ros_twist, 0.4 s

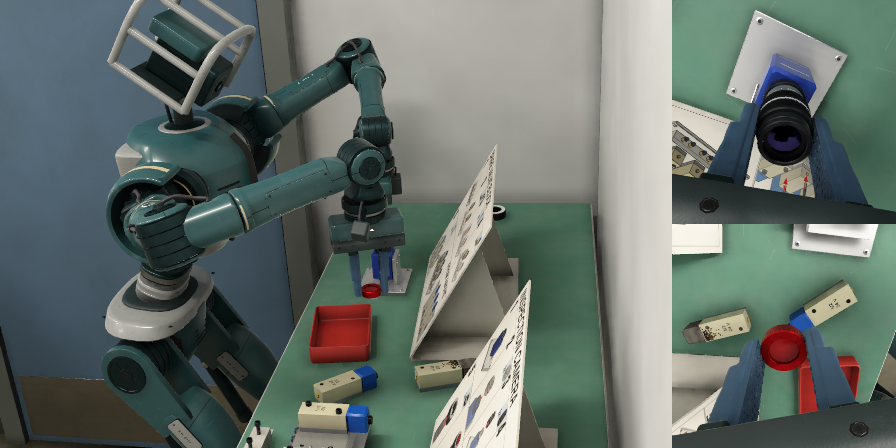R 455 -324 1052, 0 0 -100, -93 -36 0, 31. L 375 126 949, 0 0 -100, -23 97 0, 36. Base. Camera 784 -1621 1740, -26 88 -40, 97 24 -9

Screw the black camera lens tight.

right_twist: {linear: {x: 0.000, y: 0.000, z: 0.000}, angular: {x: 0.00, y: 0.00, z: 0.00}}
right_gripper: {position: 0.021}
left_twist: {linear: {x: 0.001, y: -0.001, z: 0.000}, angular: {x: -0.01, y: 0.00, z: -2.21}}
left_gripper: {position: 0.026}
cmd_vel: {linear: {x: 0.000, y: 0.000}, angular: {z: 0.000}}
